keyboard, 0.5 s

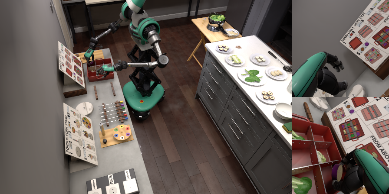R -558 1354 1706, -6 100 -6, -53 -8 -85, 27, tips 15 18 124, 15 74 125, 6 45 65, -10 42 57, -22 41 52. L -379 1202 1337, -60 74 -29, 78 63 -1, 31, tips 15 -24 124, 23 -70 125, 6 -70 125, -10 -40 66, -22 -38 59. Base. Camera 1435, 0 74 67, 100 0 0

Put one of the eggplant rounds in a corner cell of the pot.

R> d1 f36 x14 thumb 0 -5 1 index -1 5 1
